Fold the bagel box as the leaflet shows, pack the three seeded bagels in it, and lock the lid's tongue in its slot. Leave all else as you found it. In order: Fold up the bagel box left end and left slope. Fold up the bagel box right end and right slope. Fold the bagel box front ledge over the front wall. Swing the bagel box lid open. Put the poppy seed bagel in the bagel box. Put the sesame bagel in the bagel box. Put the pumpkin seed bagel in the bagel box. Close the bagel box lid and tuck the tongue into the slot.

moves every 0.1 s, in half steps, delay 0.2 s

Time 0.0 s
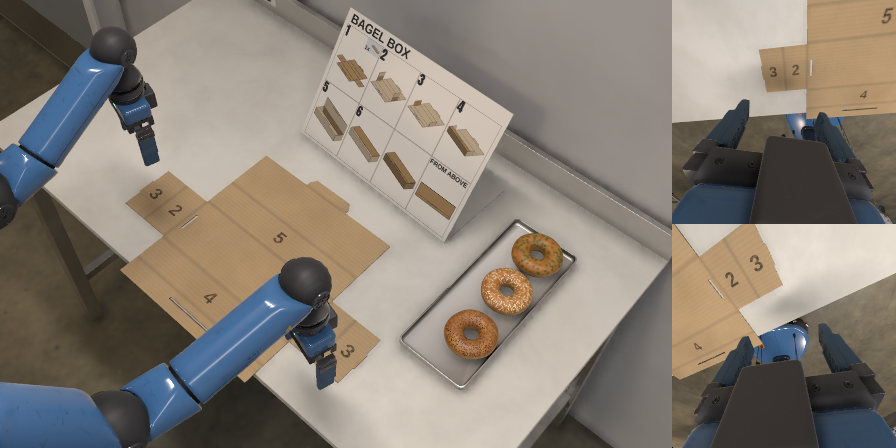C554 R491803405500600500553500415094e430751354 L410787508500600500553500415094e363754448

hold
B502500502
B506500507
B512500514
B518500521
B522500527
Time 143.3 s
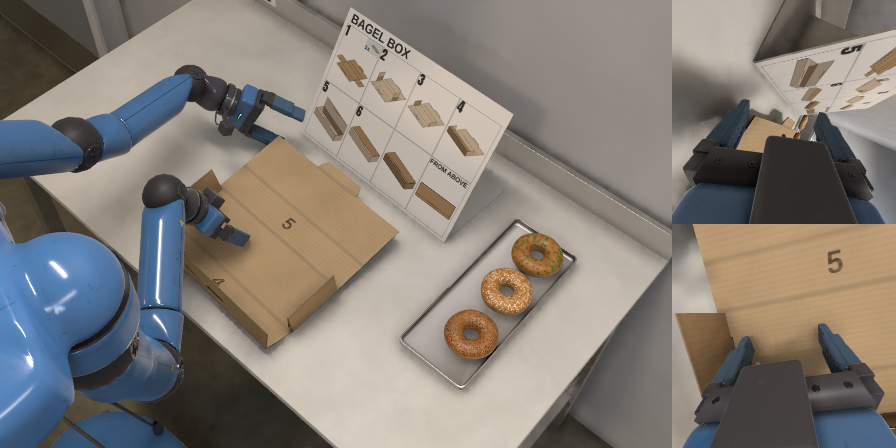C554 R448831493536586535570500429093e430791393 L479820547588547489547412494094e387767490

hold
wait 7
R502498501
R504496502
R504500502
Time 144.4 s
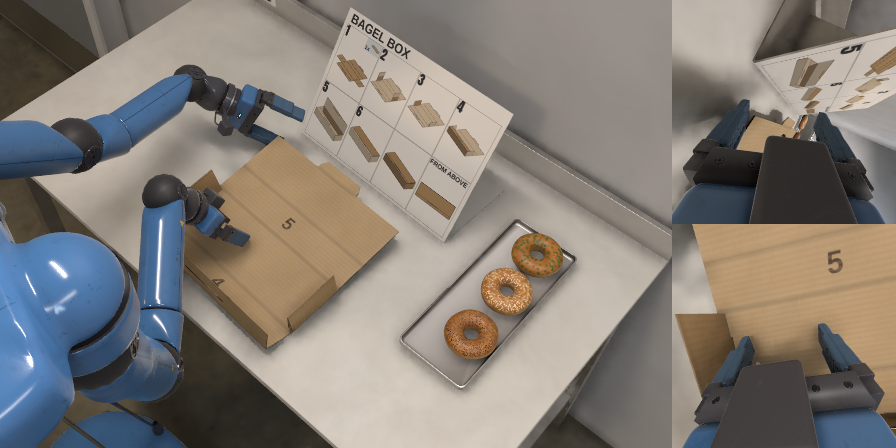C554 R448831493536587535570500429093e430791393 L479820547588547489547412494094e386768490

R502506501
R503508499
R503506499
R500506500
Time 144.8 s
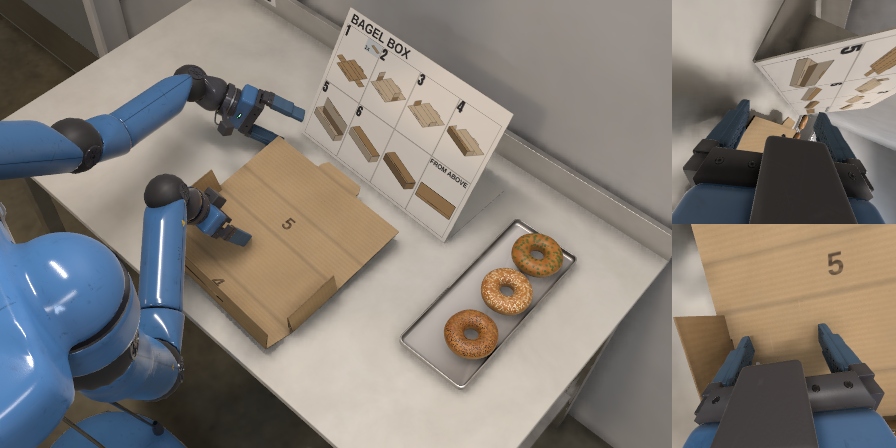C554 R448832493536587535570500429093e430791393 L479820547588547489547412494094e386768490

R500508500
R500510500
R500510500
hold
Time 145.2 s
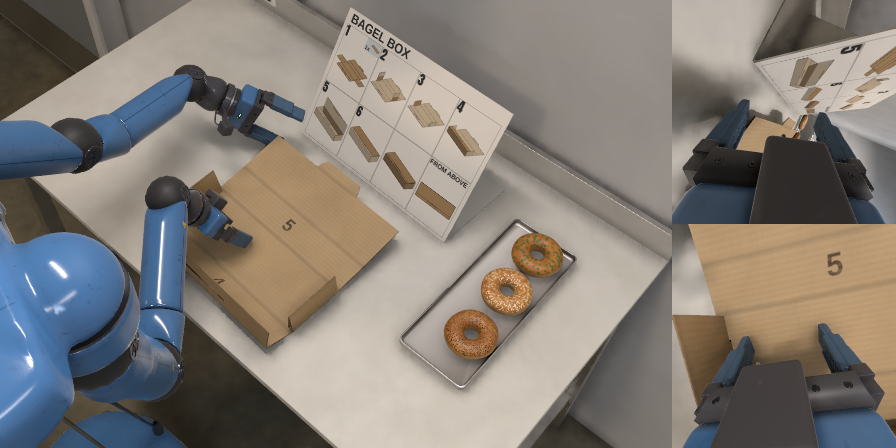C554 R449833494536586535570500429094e430791393 L479820547588547489547412494094e386768490

hold
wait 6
R500508500
R500510500
R502510501
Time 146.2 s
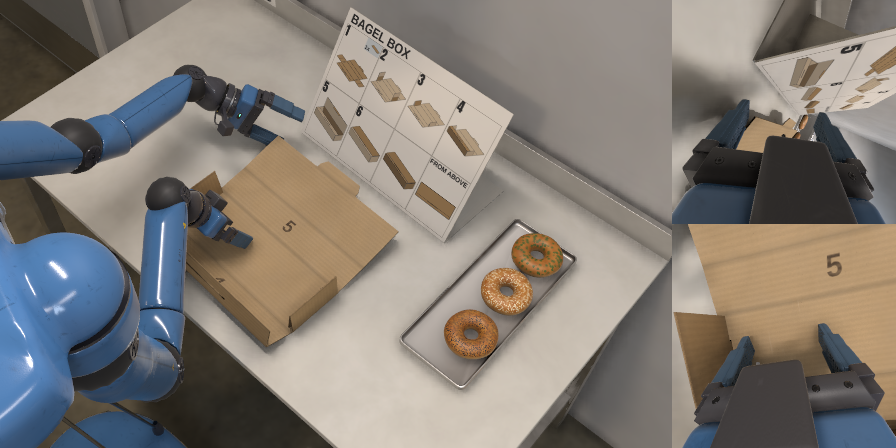C554 R449833494536586535570500429094e430791393 L478820547588547489547412494094e386768490

R502512501 L501498498
R502514501 L500492496500504500500
L499486493499510502500
R501516503 L500480491499510502500
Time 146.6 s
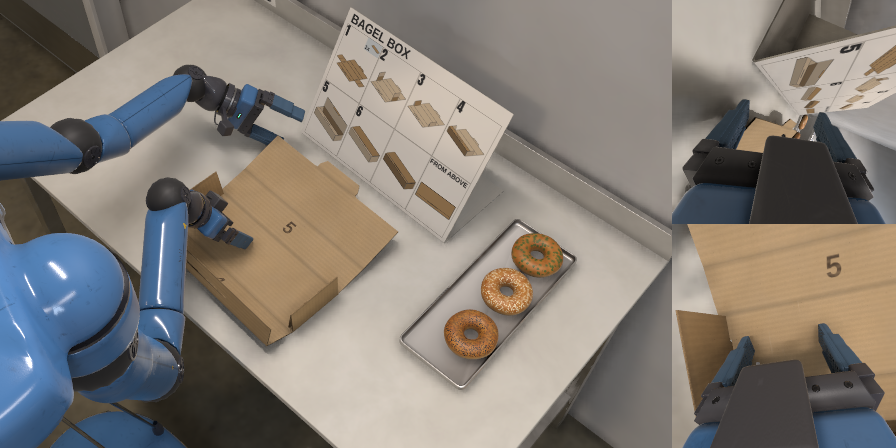C554 R449834494536586535570500429094e430791393 L478819547588547489546412494094e386768489

L499476493498510499500
L496476491498510499500
L494476490500508500500
L494478490499508502500
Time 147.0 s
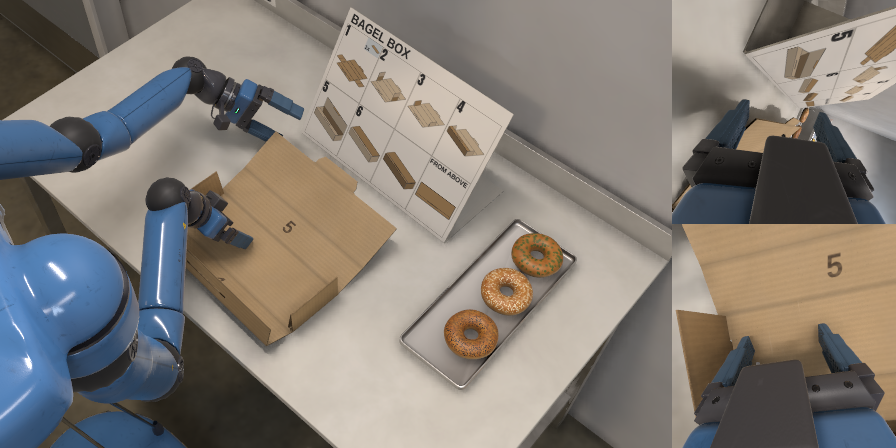C554 R449834494536586535570500428094e430791394 L478815545586547483546412490094e386767490

L494478490497510501500
L492478489498510499500
L490478488500508500500
L491480486500508500500
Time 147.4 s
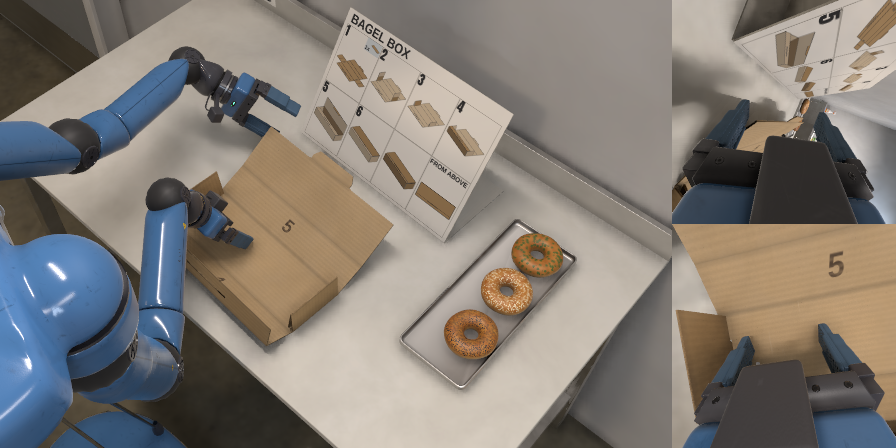C554 R449834494536586535570500428094e430791394 L476810543585548476546412487094e386768490

L490482485500508500500
L490482485499510502500
L490482485497510501500
L487482486497508501500
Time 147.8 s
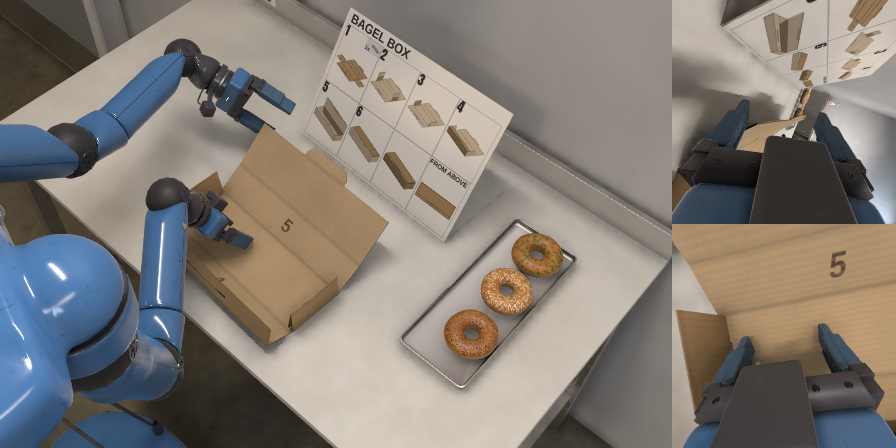C554 R449834494536586535570500428094e430791394 L474805539583548472545412483094e384770488

L487484486500508500500
L486486484500510500500
L487484482499510502500
L485486481499508502500
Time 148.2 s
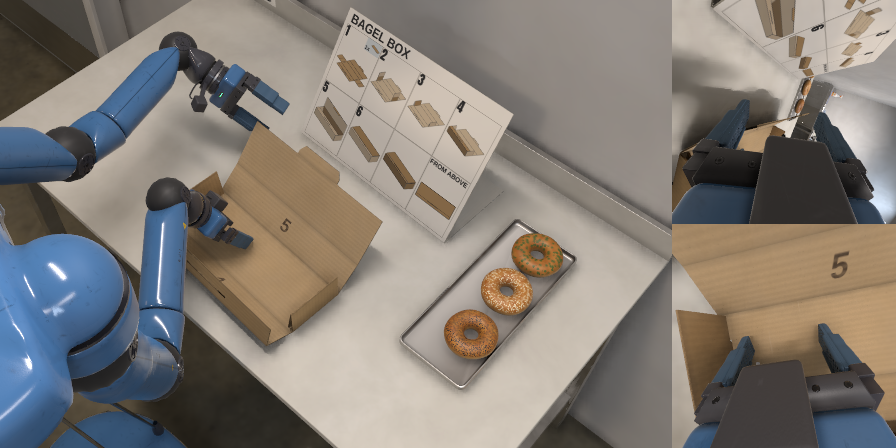C554 R449834494536586535570500428094e430791394 L471801536580549466544413480094e383771488

L485488481497508501500
L485490481497510501500
L486492484500510500500
L492496489
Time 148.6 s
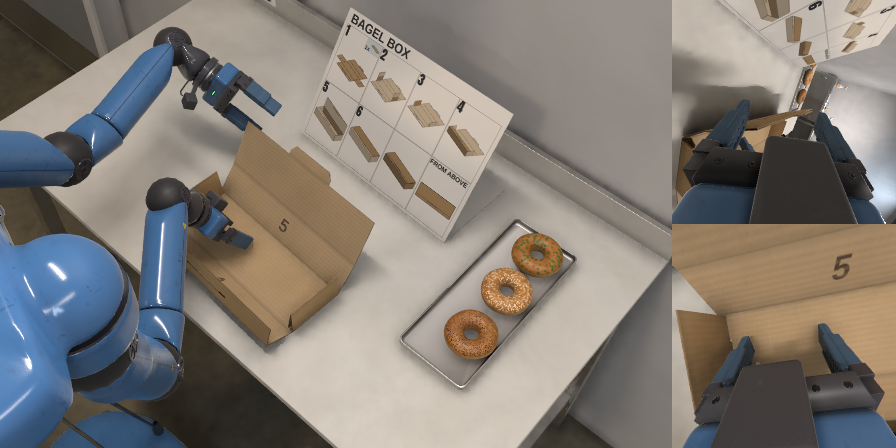C554 R449834494536586535570500428094e430791394 L467797532578549460544413477094e382773486

hold
hold
hold
hold
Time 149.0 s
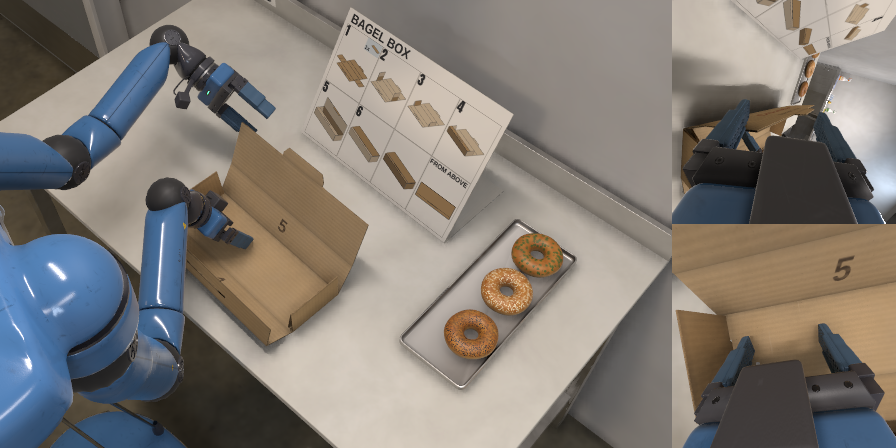C554 R449834494536586535570500428094e430791394 L465796529576549457542413475094e381774485

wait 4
L495498493497502501500
L486492484497506501500
L483492482500508500500
L483492482500510500500
L483492482499510502500
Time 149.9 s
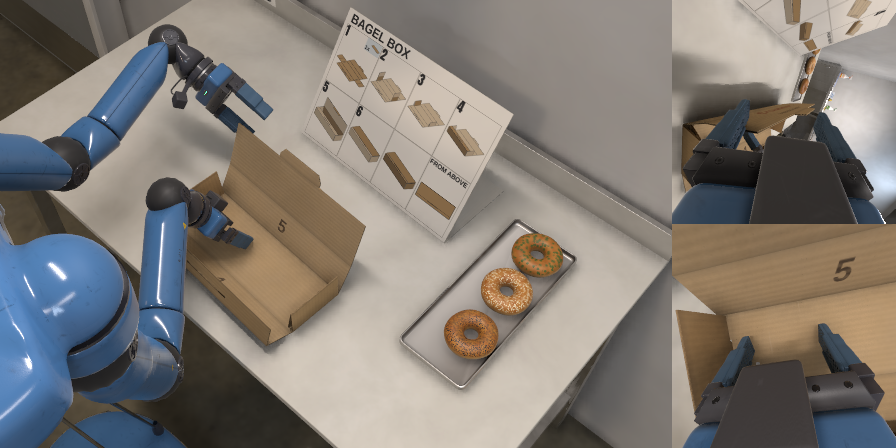C554 R449834494536586535570500428094e430791394 L463795527574549455542413474094e380775485

L481492481499508502500
L481494481497508501500
L483496482498508499500
L483498482500506500500
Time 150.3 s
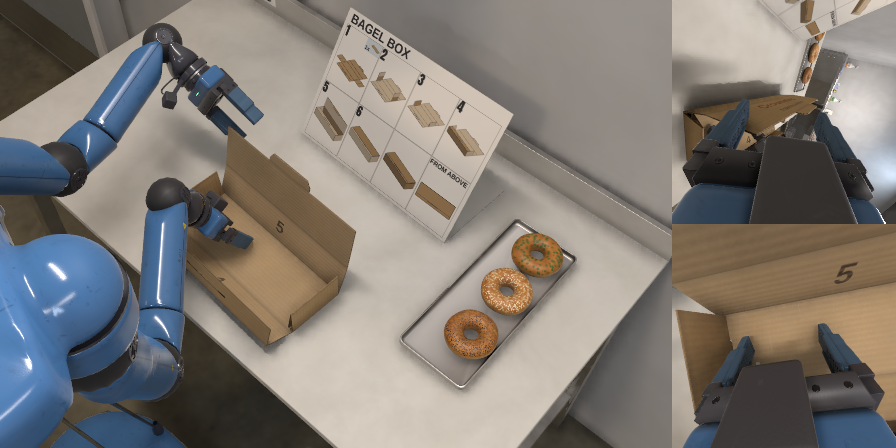C554 R449834494536586535570500428094e430791394 L459793522571550450541413471094e379776483

L482498483499504502500
L482500483
L483502484
L487502486
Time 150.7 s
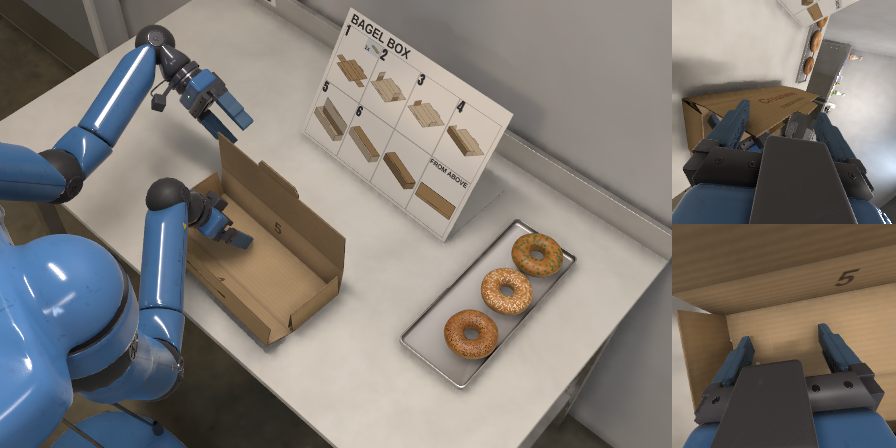C554 R449834494536586535570500428094e430791394 L455792518568550447539413469094e377779481

L490504490
L493504492
L493502492
L492502494
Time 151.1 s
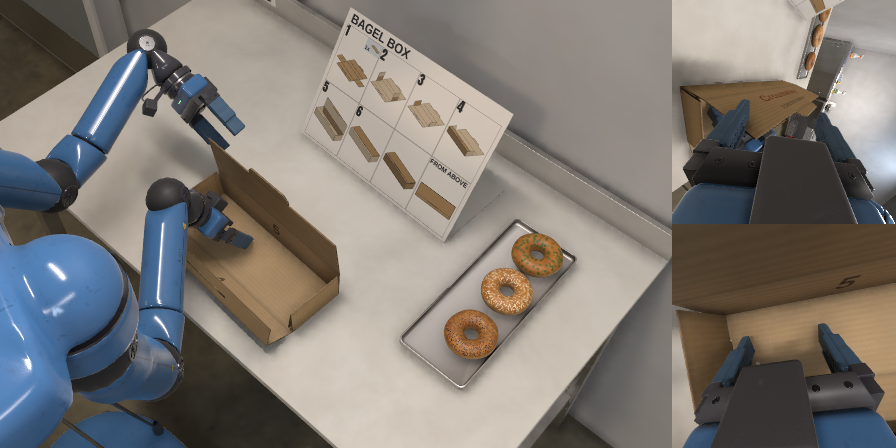C554 R449834494536586535570500428094e430791394 L451792514568550447539413469093e375781478

L492504494
L492504494
L492504494
L490506493
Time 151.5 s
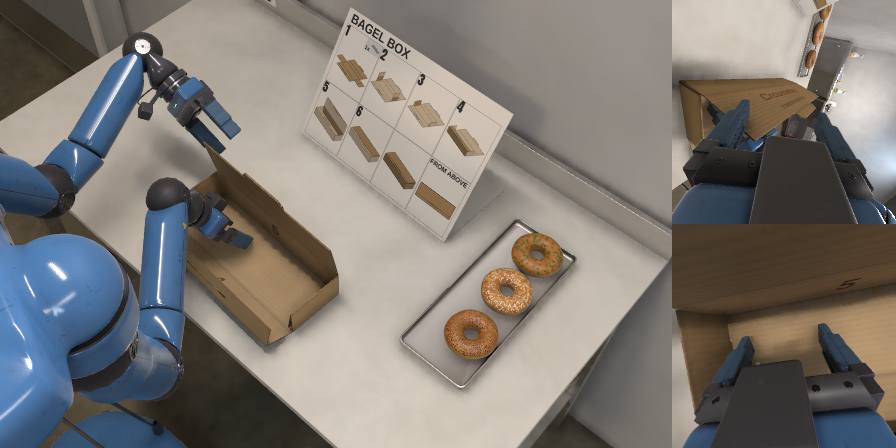C554 R449834494536586535570500428094e430791394 L450792512568550447539413469093e373783476

L490508490
L490510490
L491510491
L491512491
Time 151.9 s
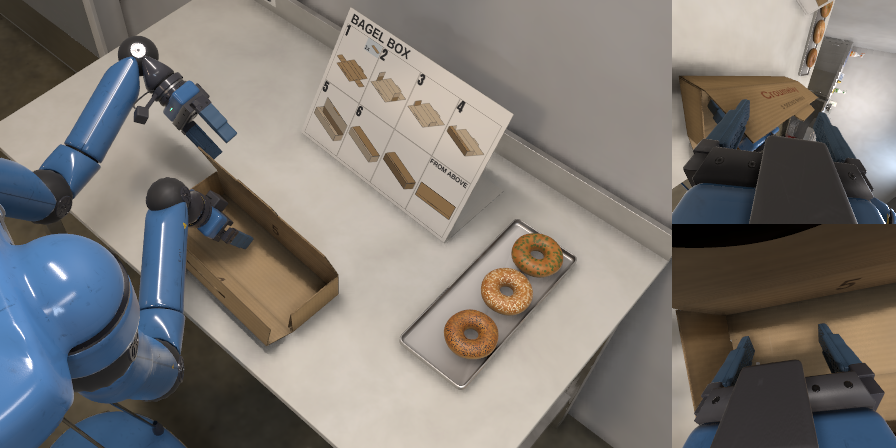C554 R449834494536586535570500428094e430791394 L448793511569550447539413468093e372784474

L491512491
L491512491
L493512492
hold
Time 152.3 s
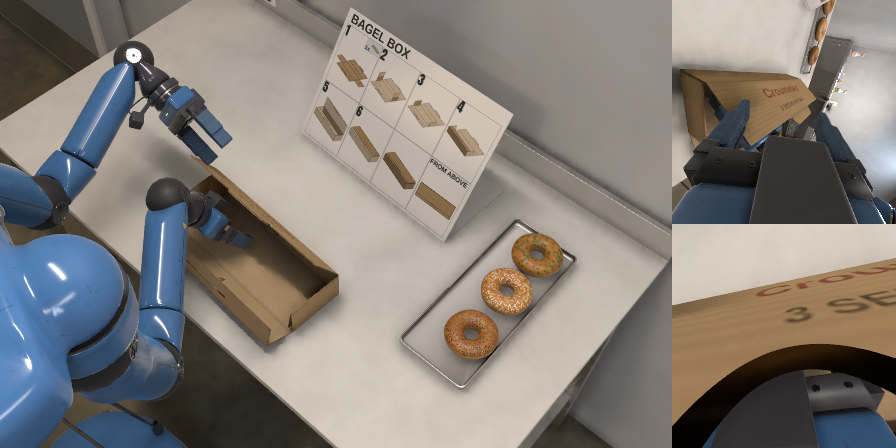C554 R449834494536586535570500428094e430791394 L446794509568550447539414468093e371786471

hold
hold
hold
hold
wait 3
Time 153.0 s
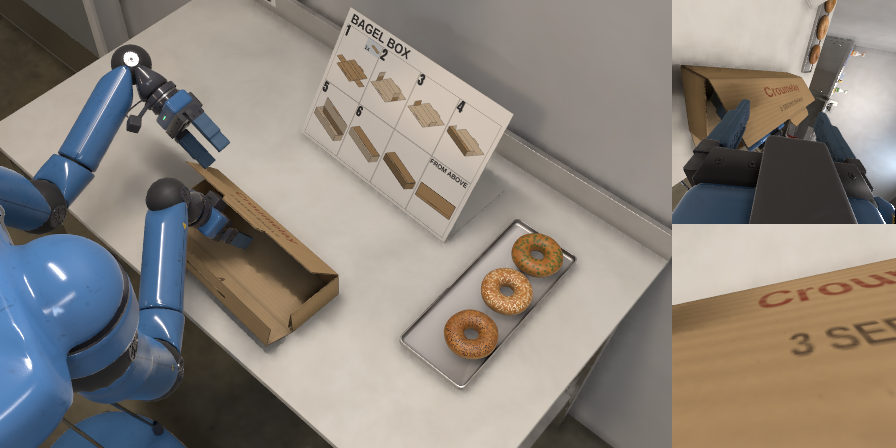C554 R449834494536586535570500428094e430791394 L445795508568550447539414468093e370786470

L500506500
R500514500
R500510500 L501508498
R498506499 L501510498
R498502499
R497494496
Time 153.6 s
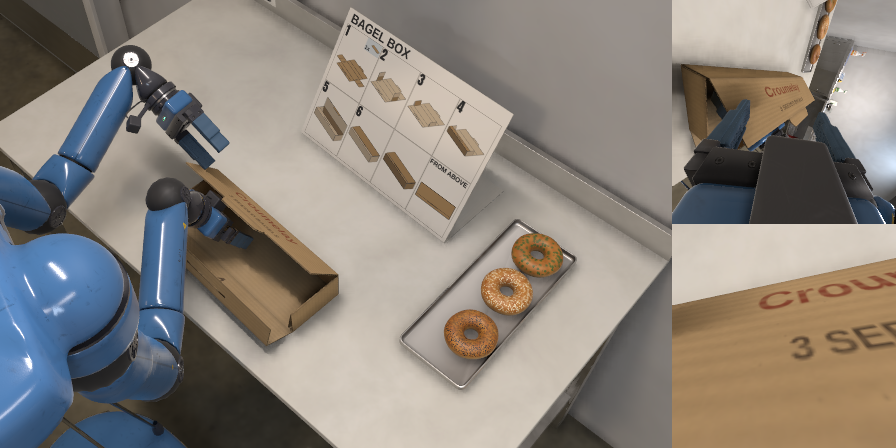C554 R449834494536586535570500428094e430791394 L445795507568550447539413469092e370787470

R492478489
R485460485
R482454483
R482454483500500500495
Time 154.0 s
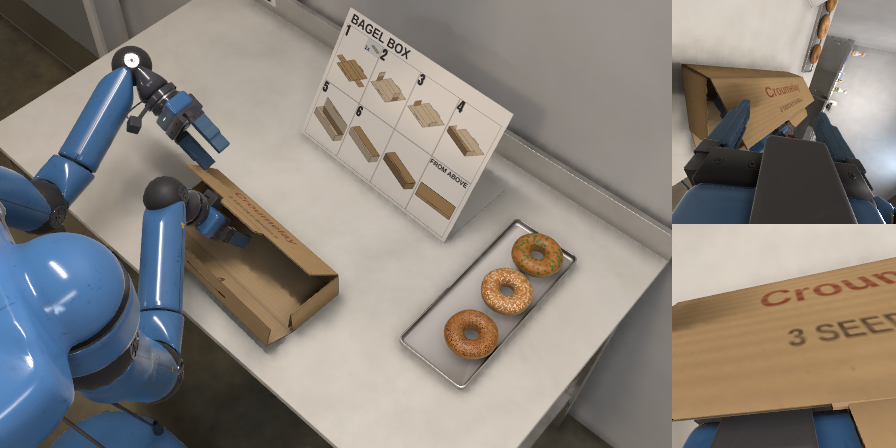C554 R448830492536586535570500429093e430791393 L445796507568550446539413469092e370787470

R480454483
R480456483498500499492
R482458483
R484456483498498499487
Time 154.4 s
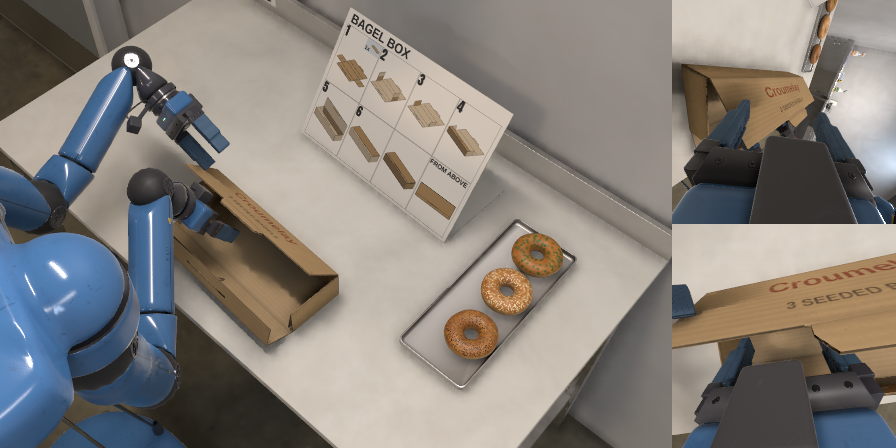C554 R443820488536586536570500429093e429792391 L445796507568550447539413469092e370787470

R490460481496492498500
R494466481494486494495
R495468479491482491500
R495470479491482491500
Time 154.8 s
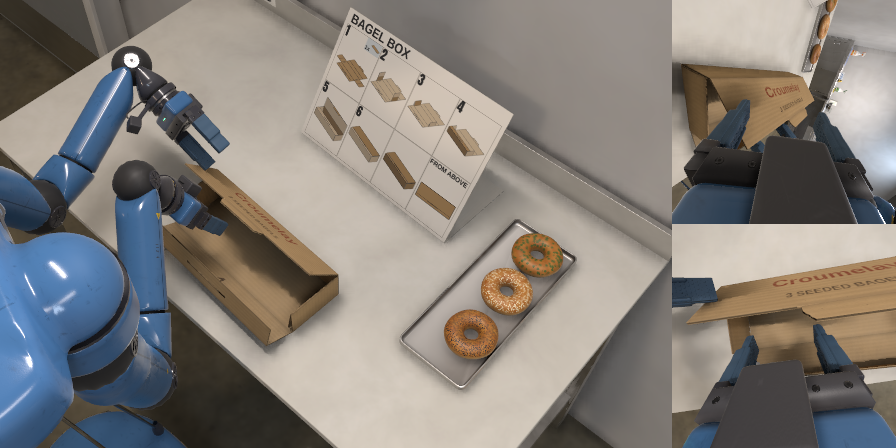C554 R440811484535587535573498432075e428792390 L445796507568550447539413469092e370787470

R499482486496488495500
R502494496498496499500
R502500501
hold
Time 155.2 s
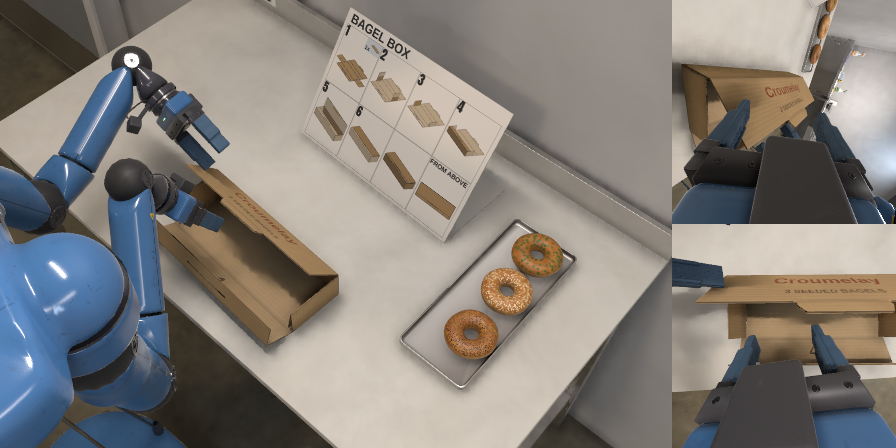C554 R439805480536586536580491441075e428792389 L445796507568550447539413469092e370787470

hold
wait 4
R500498491497488494495
R499496481491476486490
R496496478490472485500
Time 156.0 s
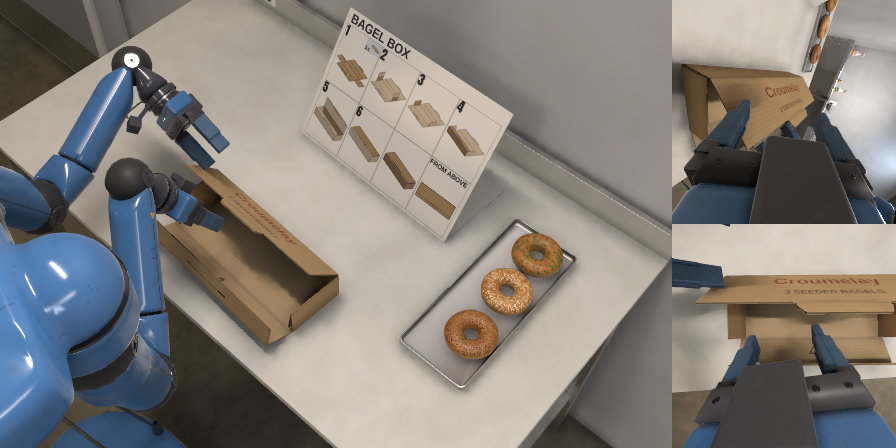C554 R439805480536586535580491441075e428792390 L445796507568550447539413469092e370787470

R496496478491472486485 L500506500
R496496478492472485500 L499508497
R497496480491472484496 L497512496
R503498486489474487500 L496514495
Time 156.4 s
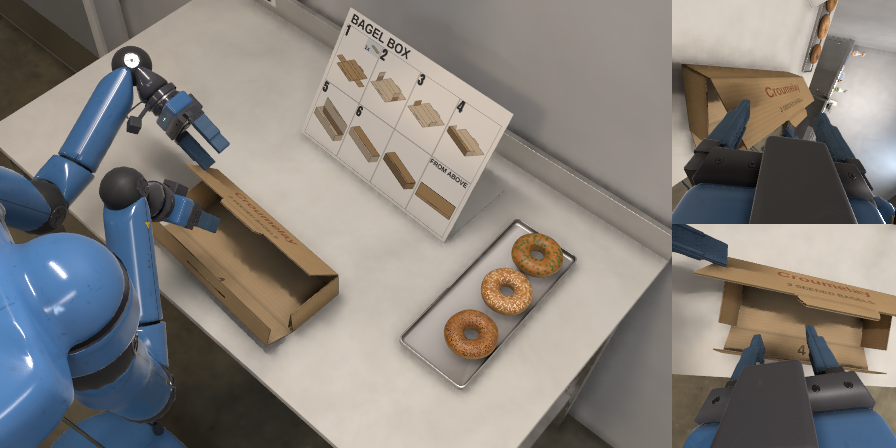C554 R439805476538585537589479459060e428793385 L445796507568550446539413469092e370787470

R509500491488474489496 L496516495
R511500492488474489500 L497516496
R511500492488474489497 L499516497
R514500491486474488500 L503514499
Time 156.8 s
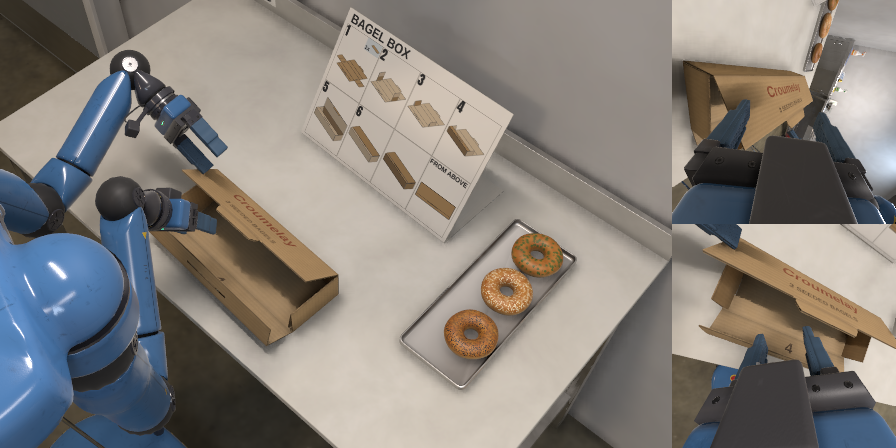C554 R439804472539584538592467480052e428794381 L444798506568550446539413469092e369787469

R514500491486474488496 L504512502
R513500493488474489500 L504510505
R514500494487474491500 L506510506
R519502499486476493500 L508512506
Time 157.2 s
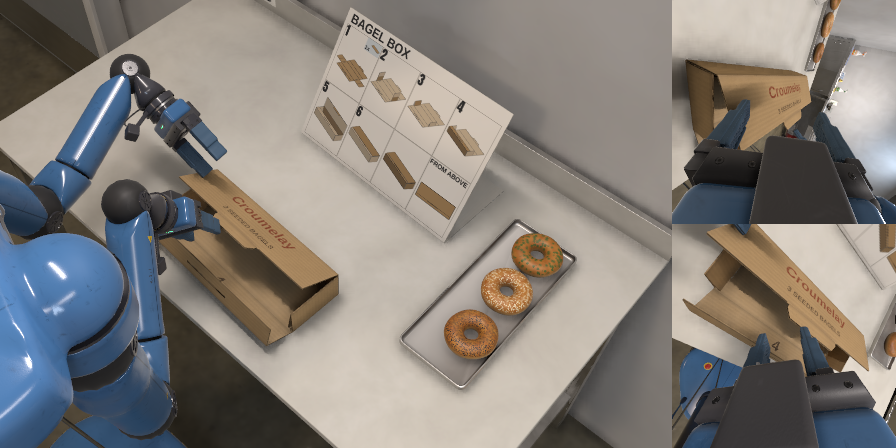C554 R442804470538584538590458503045e429795380 L443800506568550446540413469092e368788468

R520504506486478497495 L510512507
R520506509485478499500 L510512507
R522504509486478497500 L510512507
R523502508486478497500 L511510508
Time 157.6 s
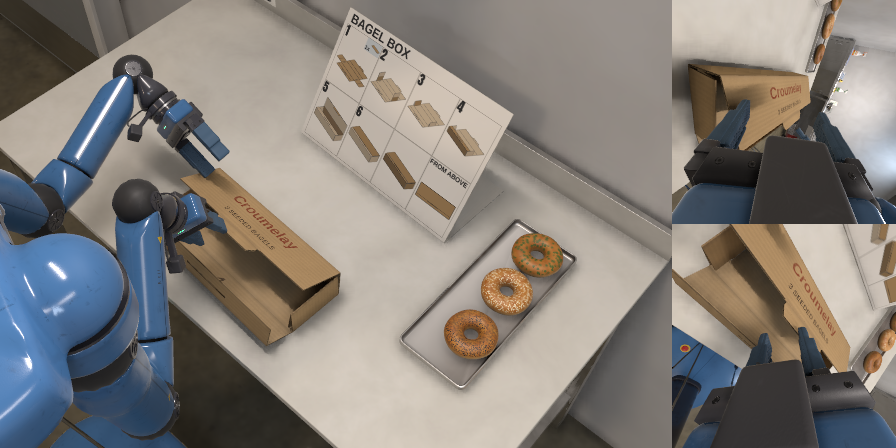C554 R445804470536586536585454525040e430794380 L444801507568550446540413470092e369787469

R522502505485478499496 L511510508
R521502507485476499500 L510510510
R521502507486478497500 L510510510
R521504511488484501500 L510512510
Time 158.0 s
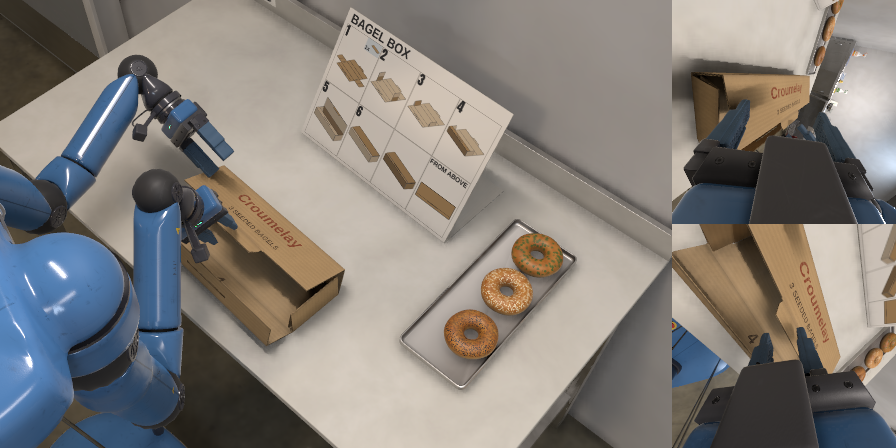C554 R450805471531590532579457544036e431794384 L446803509568550446540413470093e370786470

R521502516491490504500 L511512508
R521502516490494506500 L510512510
R523502517490494506503 L510512510
R523502517491492504500 L509512509
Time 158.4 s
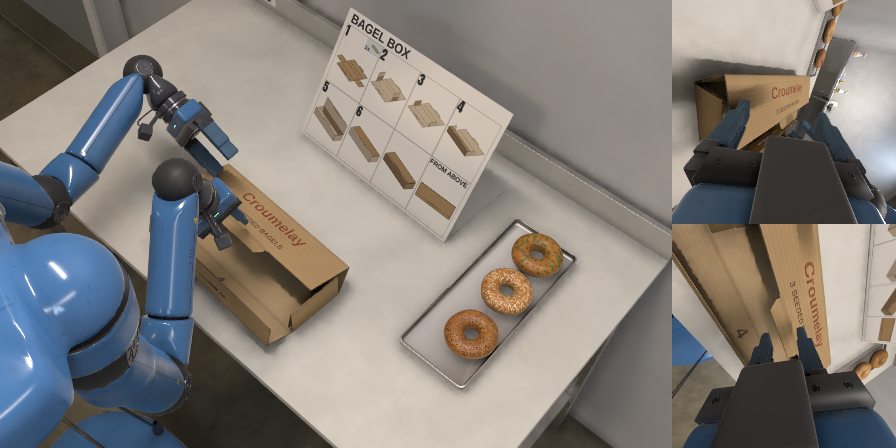C554 R455806474527593527572462558036e434792389 L448804510568550446540413470093e371785472

R523502517493492505500 L507512508
R523502517493494505497 L507512508
R521504516491494504500 L508510506
R512502511 L506508506
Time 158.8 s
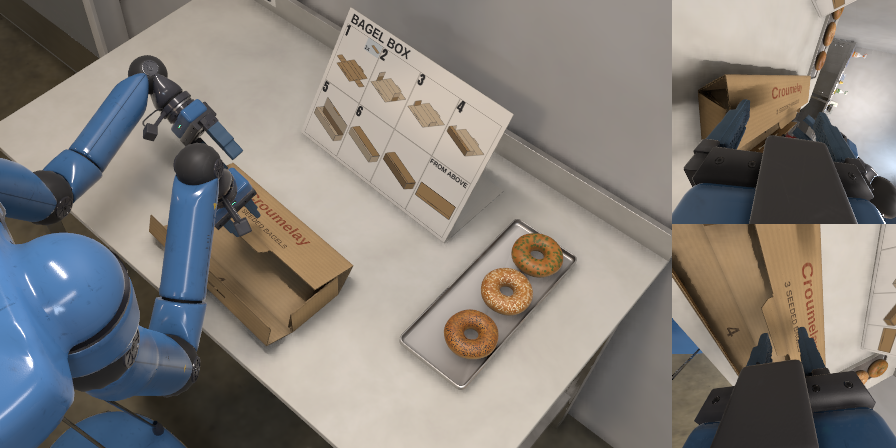C554 R460806477521595522570470565039e437789396 L450806512568550446539413470093e372784474

R504500505499498502500 L505508507
hold
hold
hold
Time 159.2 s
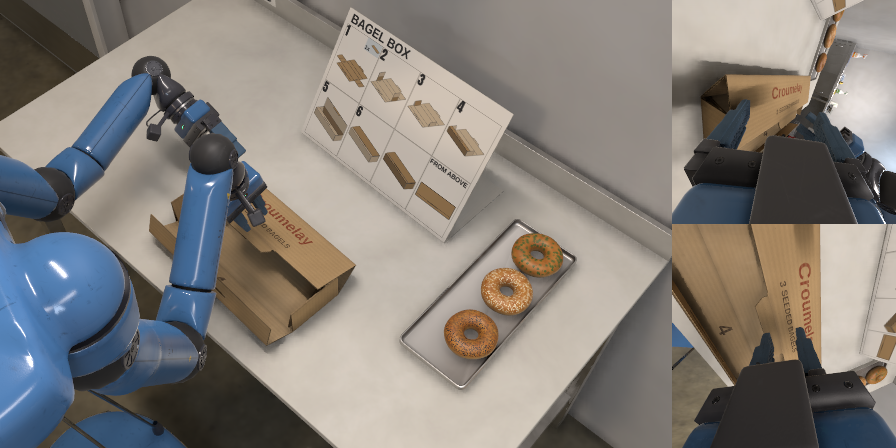C554 R463807480518597518569474568034e439788400 L451808513568550446539413470092e373783475

hold
hold
R500500500
hold
hold
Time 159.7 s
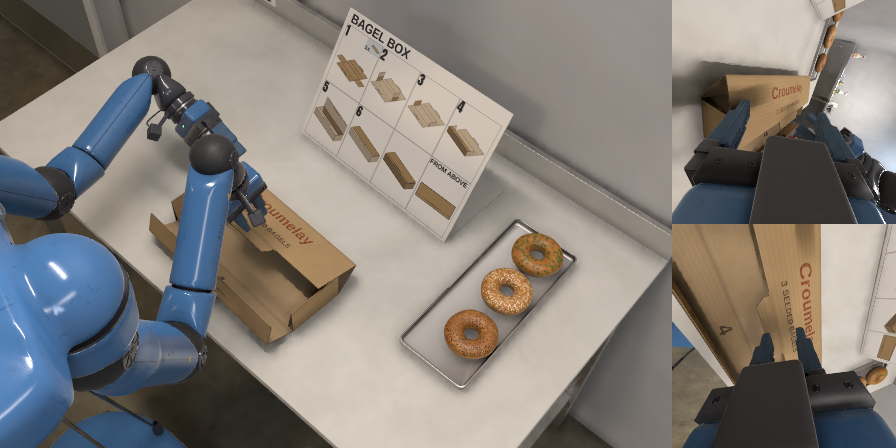C554 R463806479518597519569474568034e439788400 L451808513568550446539413470092e373783475

hold
hold
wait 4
R500512500496500503496
R498524499493500505500 L500506500
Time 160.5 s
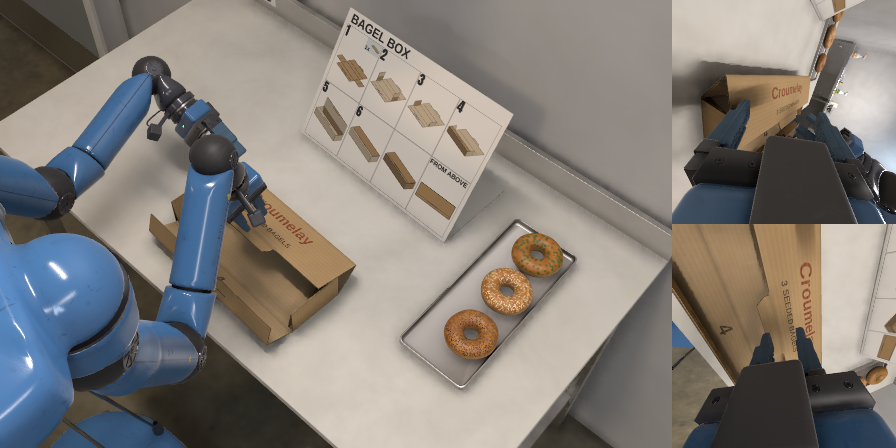C554 R463806479518597519569474568034e439788400 L451808513568550446539413470092e373783475

R498528499492500507500
R499528497494500508506
R498520499496500507500 L501506503
R500514500
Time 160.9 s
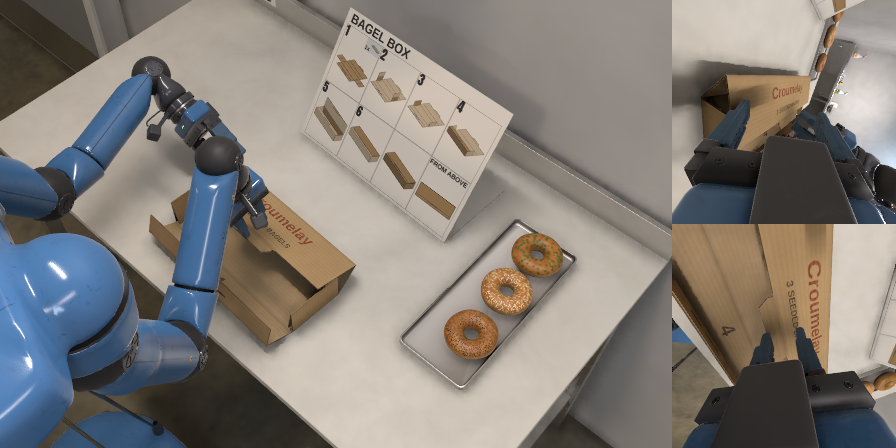C554 R462811479514598514570480569030e439787400 L451808513568550446539413470092e373783475

R501510503
R501510503
R500510500
R500512500
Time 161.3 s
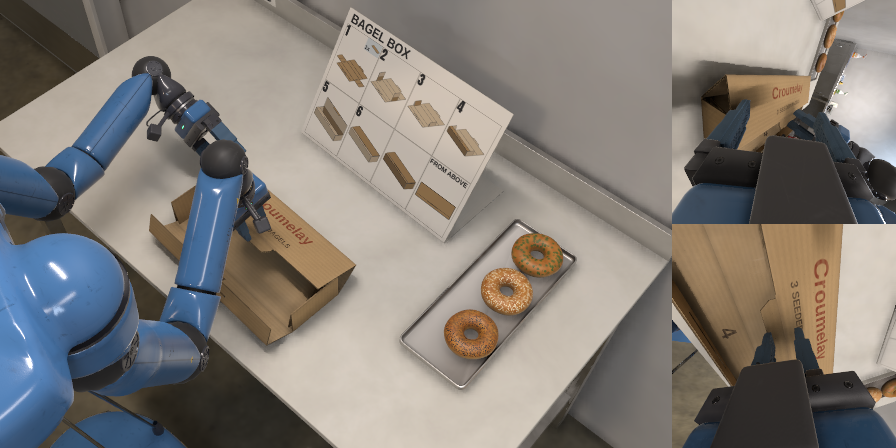C554 R462814479512598513570483569030e440788400 L451808513568550446539413470092e373783475

R500514500
R500514500
R500514500
R502512501498500499497
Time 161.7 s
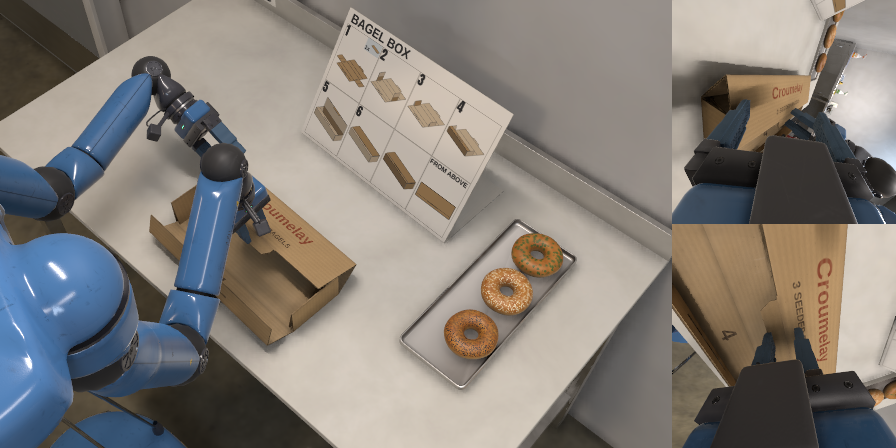C554 R462817479512598513570482569030e439788399 L451808513568550446539413470092e373783475

R504512502
R503512504501500498500
R503512504505500496507
R504512505509500491500
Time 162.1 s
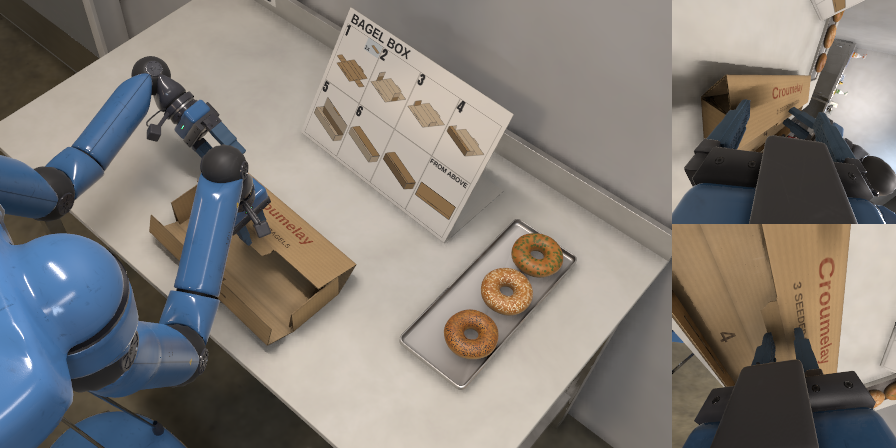C554 R462818479512598512570482569030e439788399 L451808513568550446539413470092e373783475

R504512505511500488500
R504512505514500487505
R504510505515500485500
R504510505515500485500
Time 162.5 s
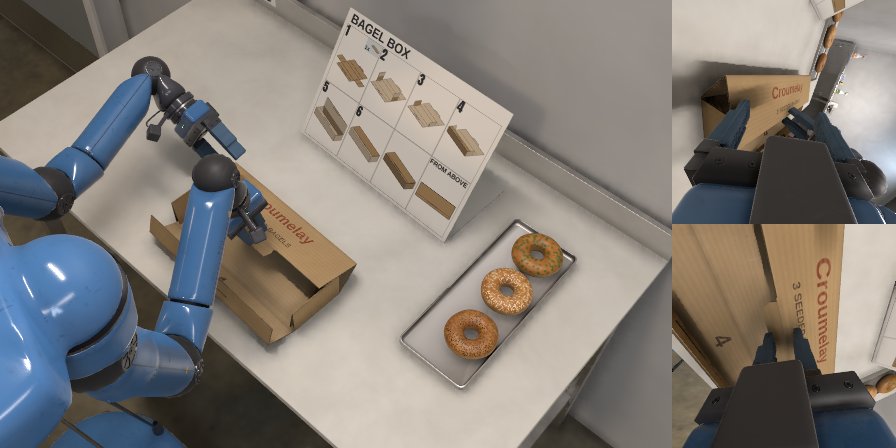C554 R463818479520596520568472567028e438790395 L451808513568550446539413469092e373783475

R504510505514500487500
R504510505514500487490
R504508505512500486493
R503510504512500486500
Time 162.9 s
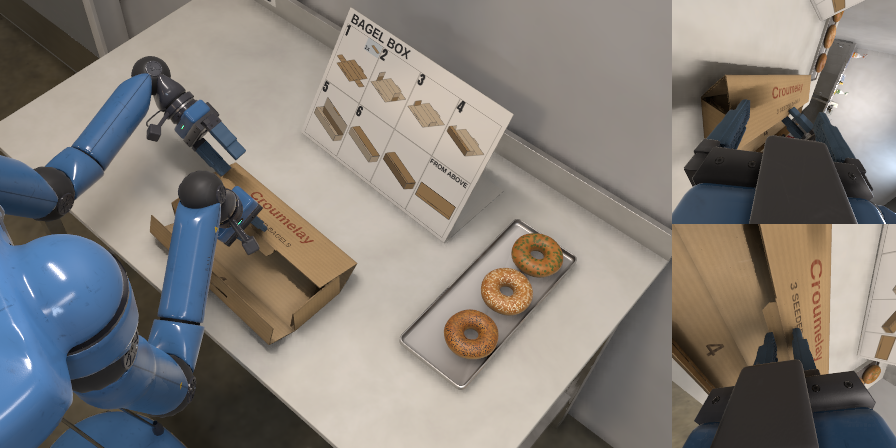C554 R463819480531590531564456563022e435792388 L451808513568550446539413469092e373783475

R503510504514500487500
R503508504514500487500
R503508504511500488500
R503508504511500488500
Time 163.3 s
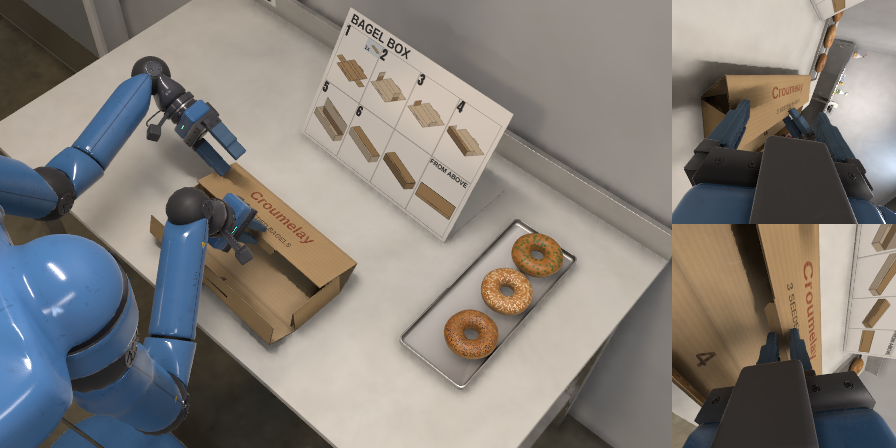C554 R464819480540582541558443557020e433794382 L451808513568550446539413469092e373783475

R503508504
R503508504501500498500
R503506504500500500500
hold
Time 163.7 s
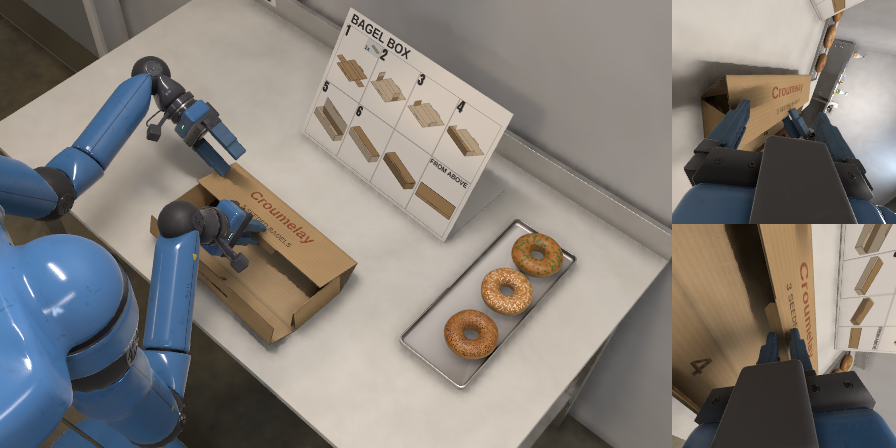C554 R464819480546576546554435553020e432795377 L451808513568550446539413469092e373783475

hold
hold
hold
hold
hold
R503506504500500500509
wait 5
R502502501
